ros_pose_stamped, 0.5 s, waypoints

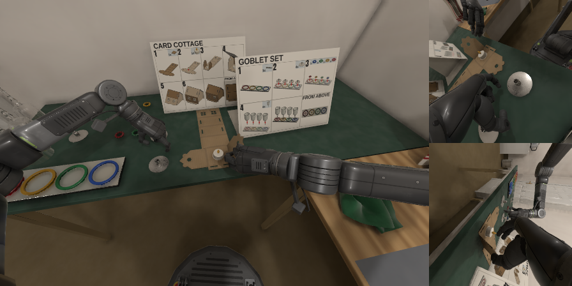R 448 -62 73, 79 17 -59, -20 98 0, 41, tips 15 19 124, 24 75 125, 6 75 125, -10 40 66, -21 39 60. L 505 250 32, 1 15 -99, 10 98 15, 35, tips 16 -18 107, 22 -92 119, 6 -43 74, -10 -40 66, -22 -39 60. Base. Head 3 40. Camera 163 5 473, 64 4 -77, 5 -100 -1
right_pose: {position: {x: 0.4475, y: -0.0623, z: 0.0728}, orientation: {x: -0.091, y: 0.886, z: 0.047, w: 0.453}}
right_gripper: {position: 0.0415}
right_thumb: {thumb_x: 0.0151, thumb_y: 0.0186, thumb_z: 0.1244}
right_index: {index_x: 0.0238, index_y: 0.0750, index_z: 0.1254}
right_middle: {middle_x: 0.0060, middle_y: 0.0751, middle_z: 0.1251}
right_ring: {ring_x: -0.0098, ring_y: 0.0401, ring_z: 0.0663}
right_little: {little_x: -0.0209, little_y: 0.0393, little_z: 0.0595}
left_pose: {position: {x: 0.5052, y: 0.2503, z: 0.0316}, orientation: {x: 0.049, y: 0.996, z: 0.075, w: 0.003}}
left_gripper: {position: 0.0352}
left_thumb: {thumb_x: 0.0158, thumb_y: -0.0176, thumb_z: 0.1066}
left_index: {index_x: 0.0222, index_y: -0.0921, index_z: 0.1194}
left_middle: {middle_x: 0.0062, middle_y: -0.0434, middle_z: 0.0741}
left_ring: {ring_x: -0.0099, ring_y: -0.0404, ring_z: 0.0659}
left_little: {little_x: -0.0216, little_y: -0.0393, little_z: 0.0599}
base: {forward: 0.0000, left: 0.0000, turn_left: 0.000}
head: {pan: 0.053, tilt: 0.699}

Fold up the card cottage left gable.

right_pose: {position: {x: 0.4815, y: -0.0494, z: 0.0564}, orientation: {x: -0.094, y: 0.843, z: 0.057, w: 0.526}}
right_gripper: {position: 0.0417}
right_thumb: {thumb_x: 0.0152, thumb_y: 0.0184, thumb_z: 0.1244}
right_index: {index_x: 0.0238, index_y: 0.0748, index_z: 0.1254}
right_middle: {middle_x: 0.0060, middle_y: 0.0753, middle_z: 0.1251}
right_ring: {ring_x: -0.0099, ring_y: 0.0401, ring_z: 0.0666}
right_little: {little_x: -0.0209, little_y: 0.0385, little_z: 0.0587}
left_pose: {position: {x: 0.5111, y: 0.2677, z: 0.0133}, orientation: {x: 0.064, y: 0.996, z: 0.069, w: 0.003}}
left_gripper: {position: 0.0397}
left_thumb: {thumb_x: 0.0157, thumb_y: -0.0171, thumb_z: 0.1065}
left_index: {index_x: 0.0228, index_y: -0.1018, index_z: 0.1184}
left_middle: {middle_x: 0.0062, middle_y: -0.0434, middle_z: 0.0742}
left_ring: {ring_x: -0.0100, ring_y: -0.0404, ring_z: 0.0660}
left_little: {little_x: -0.0214, little_y: -0.0393, little_z: 0.0599}
base: {forward: -0.0001, left: 0.0002, turn_left: 0.000}
